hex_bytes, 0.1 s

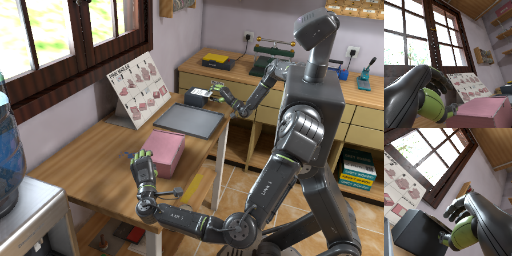R 147 746 1618, -80 28 54, -26 -96 11, 28, tips 15 25 124, 21 69 125, 4 69 125, -12 70 122, -28 72 109. L -112 686 897, 5 37 93, 37 86 -36, 28, tips 15 -25 124, 21 -68 125, 4 -68 125, -13 -69 122, -28 -71 109. Base. Camera 1644, 3 52 86, 100 -5 0

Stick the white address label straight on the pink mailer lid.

80C814838800800800B528037C180A8008307FD80081B7FD800800800800800800800800800800800800B67800800800800800800800800800800800800800800800800800800
